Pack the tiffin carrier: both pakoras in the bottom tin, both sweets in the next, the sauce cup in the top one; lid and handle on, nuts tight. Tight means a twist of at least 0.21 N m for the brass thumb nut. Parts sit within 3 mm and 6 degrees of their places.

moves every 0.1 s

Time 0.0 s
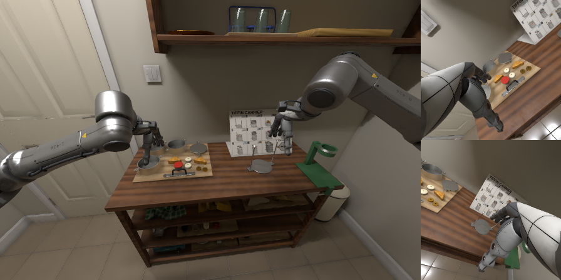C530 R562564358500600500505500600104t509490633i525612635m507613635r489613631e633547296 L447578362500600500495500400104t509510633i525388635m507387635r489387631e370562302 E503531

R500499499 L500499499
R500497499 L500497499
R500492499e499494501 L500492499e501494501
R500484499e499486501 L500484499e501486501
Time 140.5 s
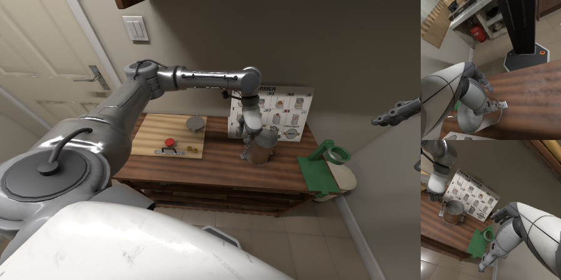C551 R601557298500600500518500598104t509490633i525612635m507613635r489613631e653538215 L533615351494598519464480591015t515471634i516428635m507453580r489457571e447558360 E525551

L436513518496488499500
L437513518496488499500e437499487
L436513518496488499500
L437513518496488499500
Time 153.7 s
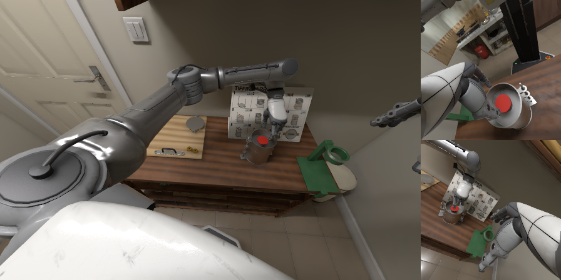C551 R601558298500600500518500598104t509490633i525612635m507613635r489613631e653538215 L563615356500600500483500599038t513486634i516412636m506453580r489457571e480560356 E525551

Lt495532496i505463489m498472535r498488531
Lt494542488i507456481m499430538r496448549
Lt496535484i507464480m500416521r498412534
Lt498523485m502438500r499415506
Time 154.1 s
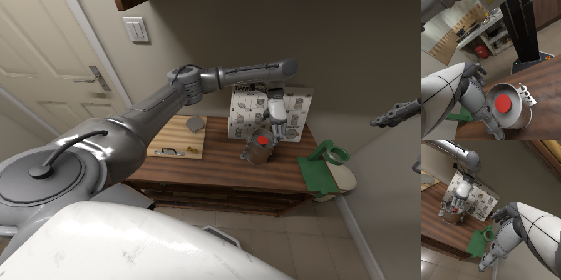C551 R601558298500600500518500598104t509490633i525612635m507613635r489613631e653538215 L563615356500600500483500599104t507528625i523366618m505391623r486410622e480560356 E525551

Li502492493m502472493r503454491
Lt500505495m501487494r503484492
Lr502493495
Lm500495497
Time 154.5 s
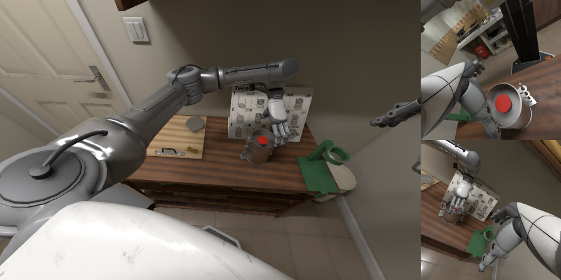C551 R601558298500600500518500598104t509490633i525612635m507613635r489613631e653538215 L563615356500600500483500599104t506539615i525358612m507359614r489361611e480560356 E525551

L495499502500499500500t500499500i500503503m500504504r500503504
L488499506500496500500t501495503i500507507m500509508r500509509
L477499513499491501500t501492507i500510510m500512511r500512511
L466499521499485501500t501490509i500511510m500511510r500511509
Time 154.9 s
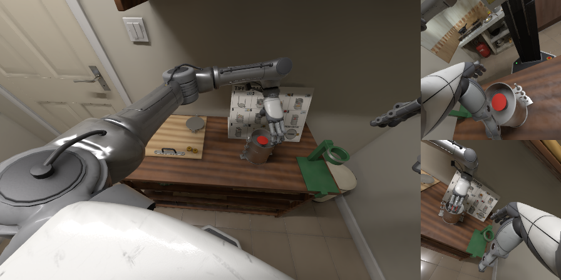C551 R601558298500600500518500598104t509490633i525612635m507613635r489613631e652538215 L560615358500600500479500598104t506536617i525362616m507364619r489365616e474560358 E525551

L457500527499481501500t501489508m500504504r500505504e453500509
L450501530499479501500t500495504i500505504m500504503r500503503e446498507
L448503531498478501500i500504503r500501501e445500503
L448507532498478500500e448502500
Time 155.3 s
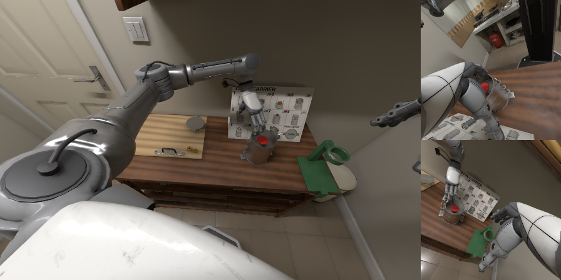C551 R601558298500600500518500598104t509490633i525612635m507613635r489613631e653538215 L539615372498600498449501586104t507526626i525372625m506373627r489372623e451560360 E525551

L449512532498479501500t500499500
L450516531499479501500t500498500
L450518531499478500500t499500500i500502501m500501500
L450519531499478500500t500499500i500499500m500500499
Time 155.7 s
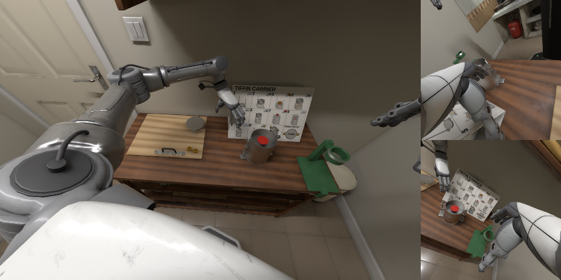C551 R601558298500600500518500598104t509490633i525612635m507613635r489613631e653538215 L518622385499600495424502565104t507524626i525375627m506374627r489373623e431562358 E525551

L450519531498479500500i500499500m500500499e468504491
L450519530498479501500t500499500m500499500e472503491
L451519530499479501500e473502490
L451519530499479500500
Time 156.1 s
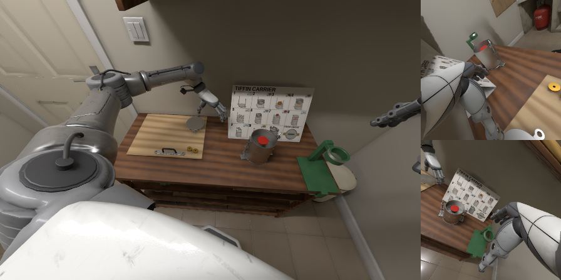C551 R601558298500600500518500598104t509490633i525612635m507613635r489613631e653538215 L497630398500600492408503538104t507524626i525374627m506373627r489373623e417563353 E525551

L453517529499480500500
L457516526500482500500
L466513520500485500500
L477508513500490500500
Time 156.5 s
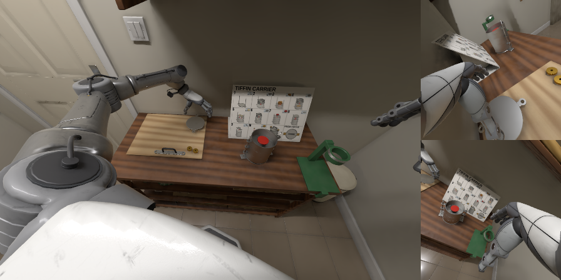C551 R601558298500600500518500598104t509490633i525612635m507613635r489613631e653538215 L480637409503599490401504513104t507524626i525374627m506373627r489373623e409566349 E525551

L487504507500494500500
L495501502
hold
L500498499
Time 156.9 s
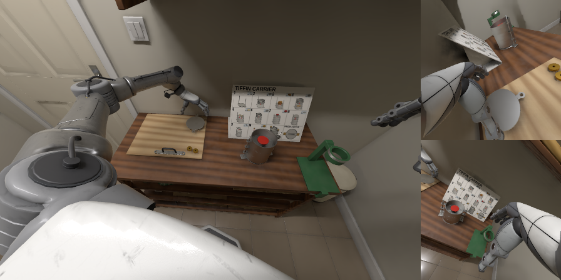C551 R601558298500600500518500598104t509490633i525612635m507613635r489613631e653538215 L476638412504599490400505507104t507524626i525374627m506373627r489373623e408566349 E525551

hold
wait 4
L501499499
hold
L501499498
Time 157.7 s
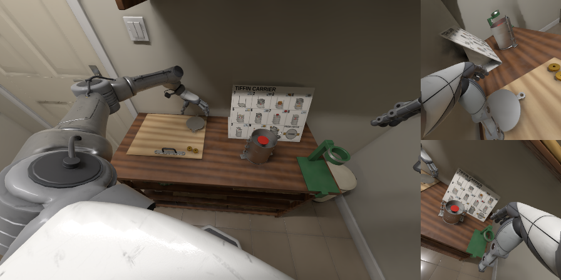C551 R601558298500600500518500598104t509490633i525612635m507613635r489613631e653538215 L477638412504599490400504507104t507524626i525374627m506373627r489373623e408566349 E525551

hold
hold
L500507499
L500516498e507507501
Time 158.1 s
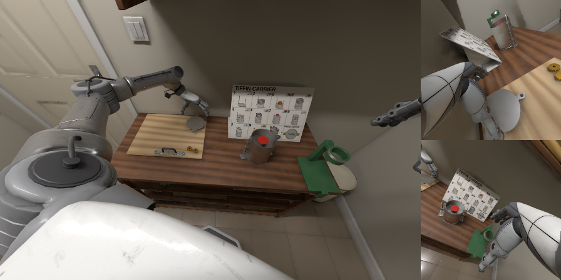C551 R601558298500600500518500598104t509490633i525612635m507613635r489613631e653538215 L477639412504599490400504507104t507524626i525374627m506373627r489373623e408567349 E525551

L500524498501499500500e507511500
L500526498e509514501
L500526498
L500523499
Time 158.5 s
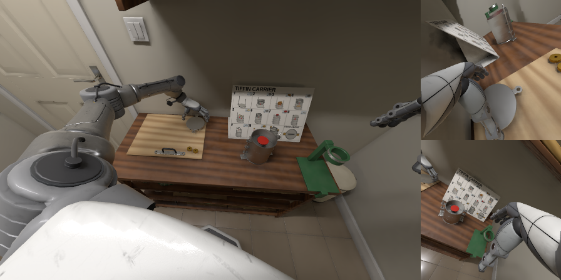C551 R601558298500600500518500598104t509490633i525612635m507613635r489613631e653538215 L477651411504600491400504507104t507524626i525374627m506373627r489373623e411572349 E525551

L500519499
L500514499
L500508499
hold
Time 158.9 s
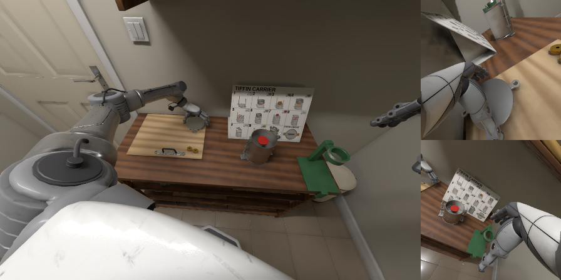C551 R601558298500600500518500598104t509490633i525612635m507613635r489613631e653538215 L477657411504600491400504507104t507524626i525374627m506373627r489373623e414576348 E525551

hold
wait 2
Lt500497501i500506504m500504503r500504503
Lt501495501i500507504m500505503r500506504
Lt501495501i500508504m500506503r500506504
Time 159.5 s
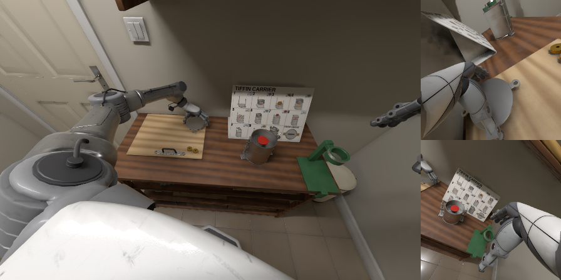C551 R601558298500600500518500598104t509490633i525612635m507613635r489613631e653538215 L477657411504600491400504507104t507521627i525378630m506376629r489376625e414576349 E525551

Lt500496502i500507504m500506503r500506503
Lt500496503i500505503m500505503r500506503
Lt500496503i500505503m500504503r500505503
Lt500500499i500506503m500504503r500504503
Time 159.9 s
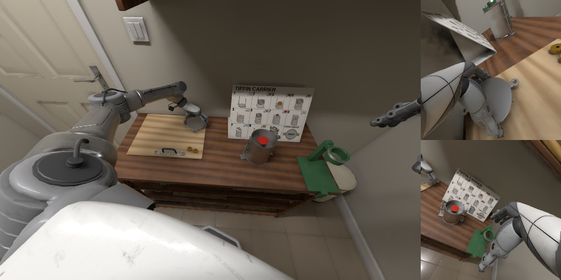C551 R601558298500600500518500598104t509490633i525612635m507613635r489613631e653538215 L477657411504600491400504507104t508517629i525385634m506382633r489383629e414576349 E525551

Lt499508497i500506502m500505503r500505502
Lt500500499i500507502m500505502r500507501
Lt500495501m500504501r500509500
Lt500494501i500504501
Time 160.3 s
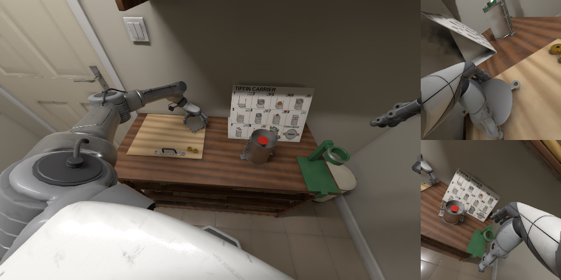C551 R601558298500600500518500598104t509490633i525612635m507613635r489613631e653538215 L477657411504600491400504507104t508519628i525390635m506387635r489391631e414576349 E525551

Lt500495501i500505501m500503500r500501500
Lt500496501r500503501
L500495498t500496501
L500489498t499496501r500503501
L503483496500502500500
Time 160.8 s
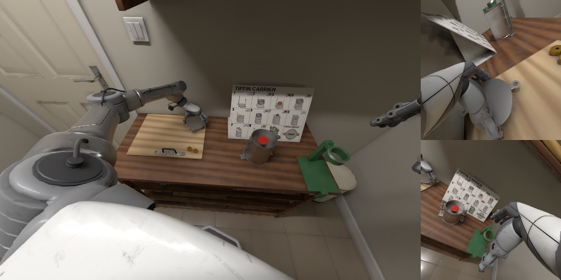C551 R601558298500600500518500598104t509490633i525612635m507613635r489613631e653538215 L477656411504600491400504506104t508519628i525391635m506388635r489391631e413575348 E525551

L510477492500505500500
L519472487500509500500t499496501r500501500
L528467481500513500500t499496501e508484508
L534463477500515500500t499496501e512484510
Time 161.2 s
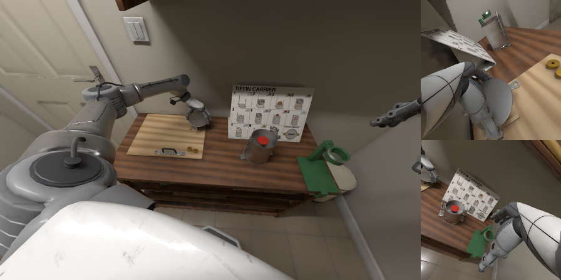C551 R601558298500600500518500598104t509490633i525612635m507613635r489613631e653538215 L484645406502600491402504519104t508519628i525391635m506388635r489390631e413570350 E525551

L537462475500516500500t499496501r500502501e515485510
L538462474499517500500t499496501e520487511
L538462474499517500500t499496501e524487512
L538462474499517500500t499496501r500501500
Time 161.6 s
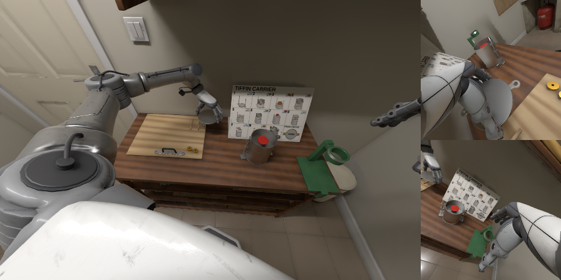C551 R601558298500600500518500598104t509490633i525612635m507613635r489613631e653538215 L500629396500600491409504542104t508519628i525391635m506388635r489390632e418563354 E525551

L538463474500517500500t499496501
L540468472500518500500t499496501
L543475470499520500500t499496501
L546483469499521500500t499496501e548497510
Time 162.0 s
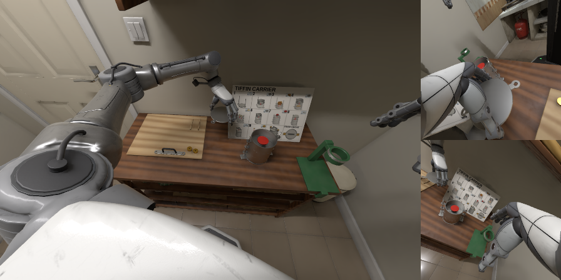C551 R601558298500600500518500598104t509490633i525612635m507613635r489613631e653538215 L517616385497600491424504565104t508519627i525391635m506388635r489390631e431560358 E525551

L547490468499521500500t499496501e552498508
L548494467500522500500t498496501i499504500e556501505
L548496467500522500500t498496501e558502501
L548497467500521500500t498496501r501502500e562502498
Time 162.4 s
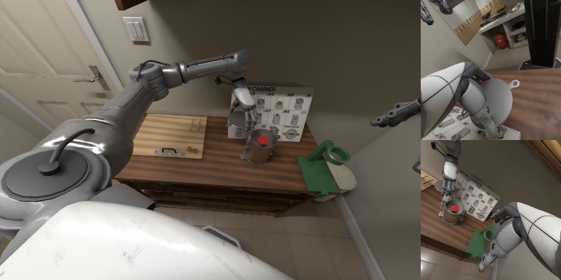C551 R601558298500600500518500598104t509490633i525612635m507613635r489613631e653538215 L537614371494600492448504585104t508519628i525391635m506388635r489390631e453559360 E525551

L547499467500521499500t498496501i499504501e562502494
L543501469500520499500t498496501e559503490
L536502474500517500500t498496501e554500488
L527503480500513500500t498496501
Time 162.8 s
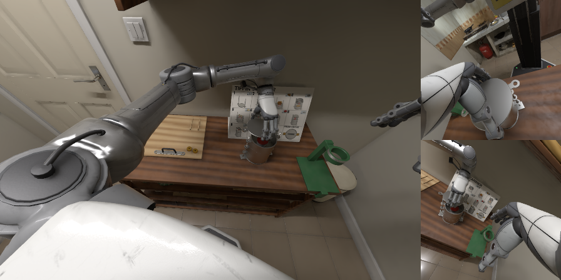C551 R601558298500600500518500598104t509490633i525612635m507613635r489613631e653538215 L554614360493599493472504596104t508519627i525391635m506388635r489390631e476560357 E525551

L518504486500509499500t498496501
L509503492501505499500t498496501
Lt498496501
L499499499t498496501
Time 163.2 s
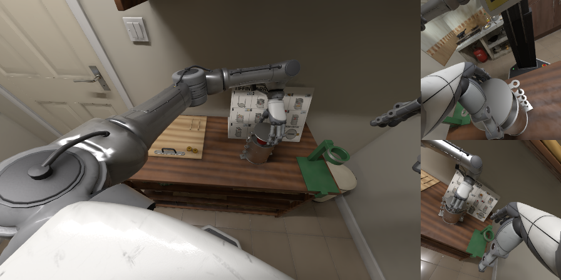C551 R601558298500600500518500598104t509490633i525612635m507613635r489613631e653538215 L561616355492600495484504599104t508519627i525391635m506388635r489390631e483560355 E525551

Lt498496501i500504501
Lt498496501
Lt498496501
Lt498496501
Lt497496501m501502500
Lt497496501
Lt497495501
Lt497495501r500502501
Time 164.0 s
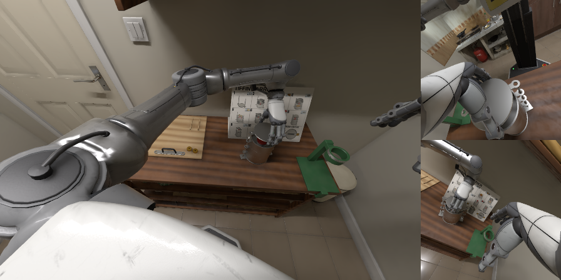C551 R601558298500600500518500598104t509490633i525612635m507613635r489613631e653538215 L561616355492600495483504599104t508519628i525391635m507388635r490390631e483560355 E525551

L497499499t497495501
Lt497496501
Lt497496501r500501500
Lt497496501m500502501
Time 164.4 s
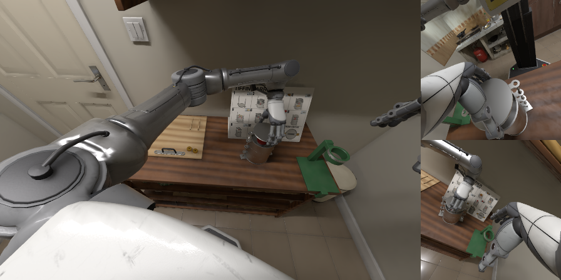C551 R601558298500600500518500598104t509490633i525612635m507613635r489613631e653538215 L561616355492600495483504599104t508520628i525391635m507388635r489390631e483560355 E525551

Lt497496501
Lt497496501
L498503500499498499500t498496501
L497509500499497498500t498496501
L497512500t498496501
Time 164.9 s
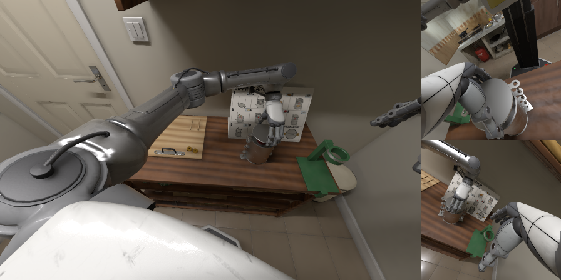C551 R601558298500600500518500598104t509490633i525612635m507613635r489613631e653538215 L560619356494600494481505598104t508520628i525391635m507388636r489390631e482562355 E525551

L498512500500499499500t498496501
L499512499t498496501m499502500
L498511499t498496501
L498509499t498496501
